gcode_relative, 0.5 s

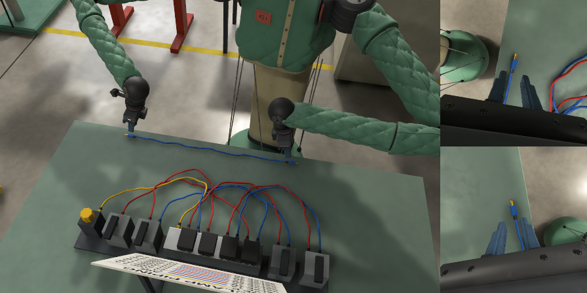R 595 -388 937, 6 -25 -97, -97 -22 0, 27. L 464 197 938, -6 25 -97, 97 22 0, 27. Base. Camera 1284 293 1991, -55 -25 -79, -41 91 0

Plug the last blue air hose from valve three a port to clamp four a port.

T1 G91 G1 X1.1 Y-4.8 Z-20.0 A0.1 B0.1 C-0.6 S26.8
T2 G91 G1 X-1.7 Y5.2 Z-20.9
